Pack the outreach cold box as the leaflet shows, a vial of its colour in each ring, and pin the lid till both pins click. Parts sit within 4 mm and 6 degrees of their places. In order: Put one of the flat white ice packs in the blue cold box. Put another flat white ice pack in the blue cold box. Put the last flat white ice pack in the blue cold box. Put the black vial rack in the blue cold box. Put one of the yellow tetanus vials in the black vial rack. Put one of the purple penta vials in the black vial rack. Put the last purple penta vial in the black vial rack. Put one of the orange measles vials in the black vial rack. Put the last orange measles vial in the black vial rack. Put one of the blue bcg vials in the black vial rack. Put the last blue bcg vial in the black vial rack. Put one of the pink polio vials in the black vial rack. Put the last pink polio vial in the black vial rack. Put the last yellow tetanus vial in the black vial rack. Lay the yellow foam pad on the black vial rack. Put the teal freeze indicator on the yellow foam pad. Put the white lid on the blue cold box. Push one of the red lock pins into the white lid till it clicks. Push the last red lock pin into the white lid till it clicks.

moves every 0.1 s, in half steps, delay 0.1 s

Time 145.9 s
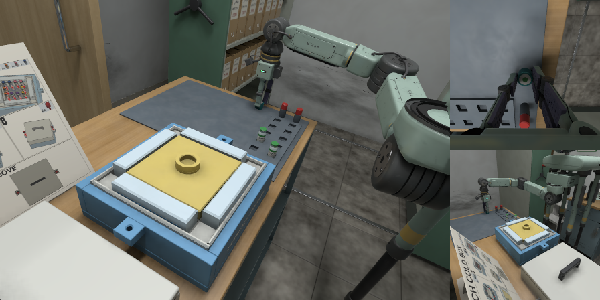C536 R549606481500600500547500588028e621552427

R500500500500500500493
R500500500500500500504
hold
hold
R498478493
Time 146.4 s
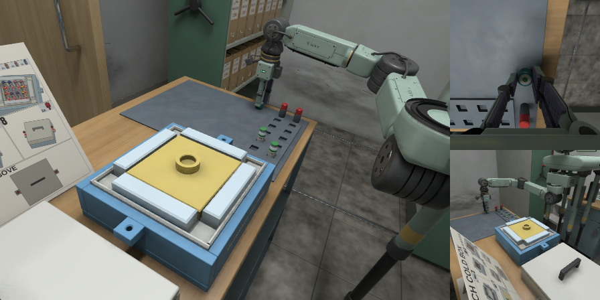C536 R549606481500600500547500588028e621552427

R492458479
R478446447
R466448414
R456456392
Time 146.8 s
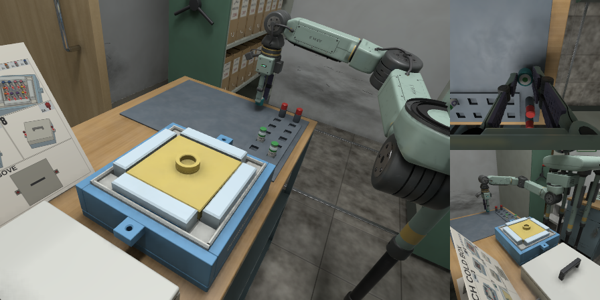C536 R546598476500600500547500588028e622548426

R453468387
R450472384
R448472382
R449472380
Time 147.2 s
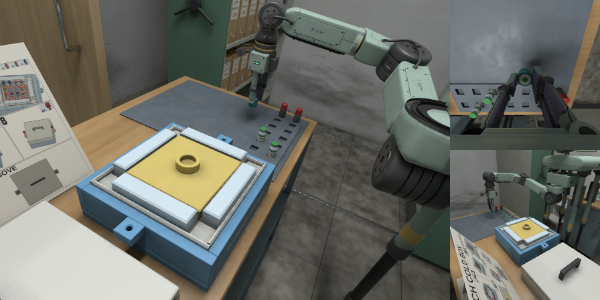C536 R535590449500600501547499588028e621541425

R450474382
R450472382
R450472382
R448472377
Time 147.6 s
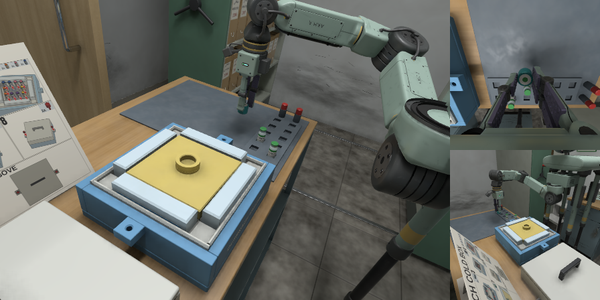C536 R525584427500600501547499588028e615536425

R448472377
R451472380e423482499
R450472382e411502504
R450474382e407494497
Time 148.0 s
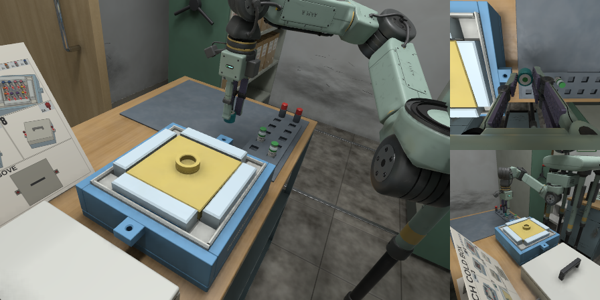C536 R514578401500600501547499588028e601529424

R450474384e398498492
R450474384e395492482
R449478386e397486473
R454486396e398500471
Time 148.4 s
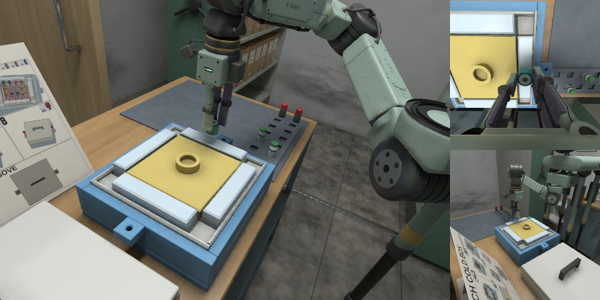C536 R503573376500600500547500588028e579528422

R464494414e416508474
R474506440e444504479
R485516468
R492516485
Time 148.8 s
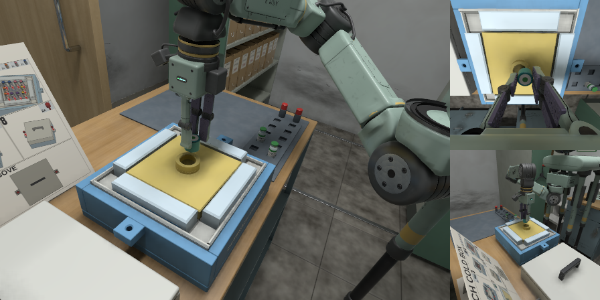C536 R495571358500600500547500588028e561527417

R497510495
R500506500
hold
hold
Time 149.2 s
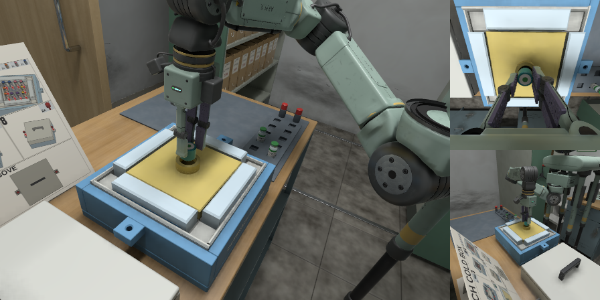C536 R494574356500600500547500588028e560528416

hold
R502500501
R502504501
R502512501
R500518500
R500518500
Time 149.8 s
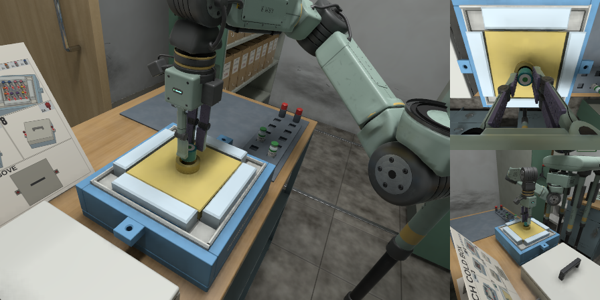C536 R494575356500600500547500588028e560528417

R500518500
R500512500
R498506499500500500515
R500502500500500500510
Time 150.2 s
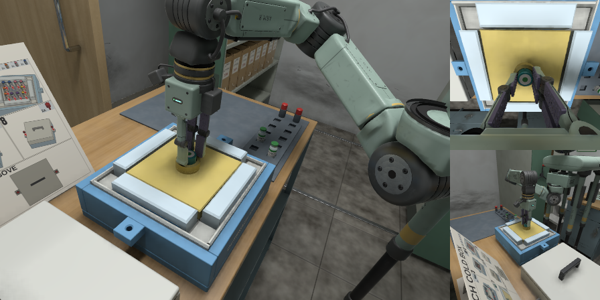C536 R494579356500600500547500588028e560530417

R500502500
hold
hold
hold
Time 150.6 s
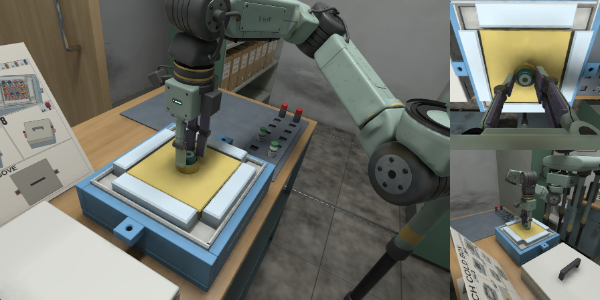C536 R494579356500600500547500588038e560530417

R499476496
R491452487
R472442456500500500505
R449450422e413494444
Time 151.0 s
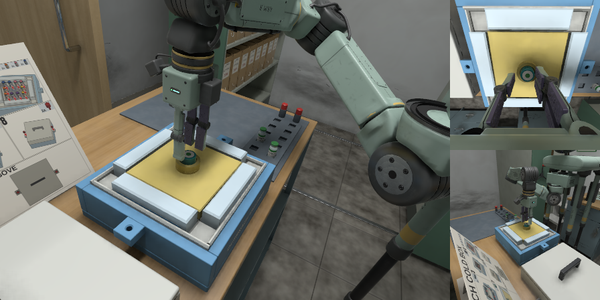C536 R493572354500600500547500588038e559528416

R434474400e391508431
R431496391500500500497e397502418
R431508389e412494410
R430512387e417498403
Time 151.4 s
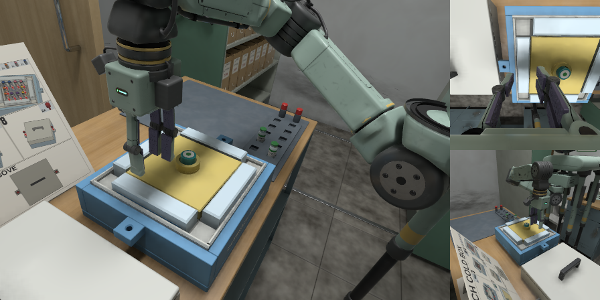C536 R479568333501600500547500588041e539526402

R430514387e424504399
R432516387
R430516387
R431518391
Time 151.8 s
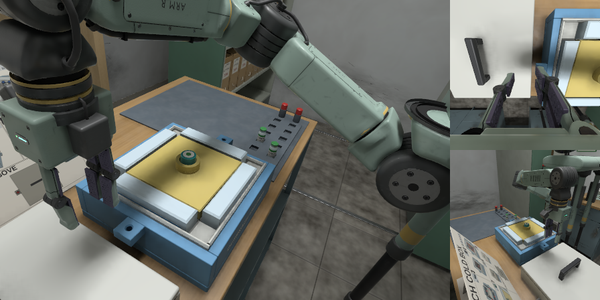C536 R464570309501600500547499588040e522527380

R436524401
R445528414
R462530440
R476532463
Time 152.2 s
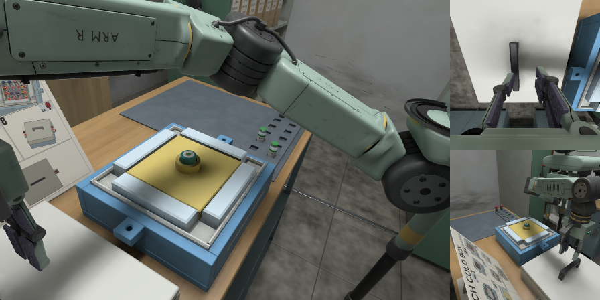C536 R452575289501600500547499588040e512531356

R487524488
R495516496
hold
hold
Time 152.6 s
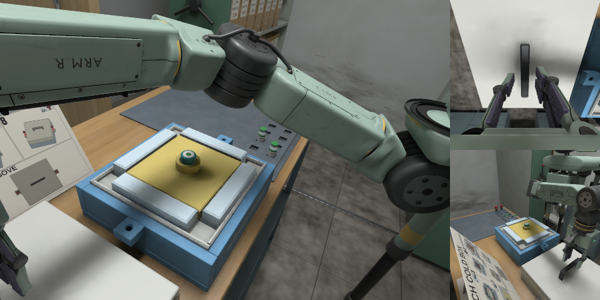C536 R449579286500600500547500588040e510534351

hold
R500508500
R500516500
R500524500
R500526500
